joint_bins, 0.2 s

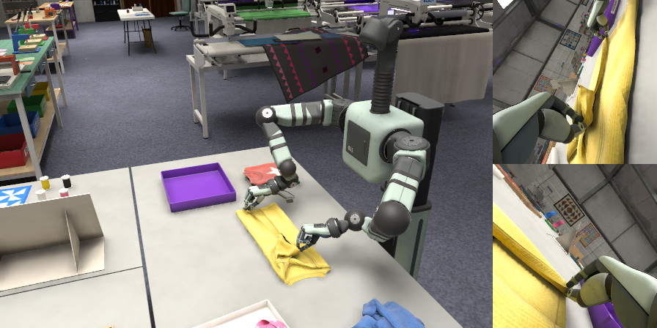R joints 92 21 43 119 69 91 22, 494 -151 27, 58 0 -82, 82 0 58, 0, tips 9 34 103, 14 44 104, 6 38 54, -8 35 48. L joints 82 46 22 137 -83 45 -156, 410 161 40, 53 1 -85, -74 50 -45, 0, tips 14 -34 103, 14 -46 105, 5 -38 54, -9 -36 48. Torso joints 710. Base. Camera 896 1185 893, -26 -86 -44, -95 30 -3

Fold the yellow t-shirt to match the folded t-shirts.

127 128 128 128 128 129 128 7 128 119 130 127 137 130 128 127 130 128 128 130 123 133 136 127 135 127 127 13 127 138 131 127 118 131 128 129 132 128 130 131 129 128 128 128
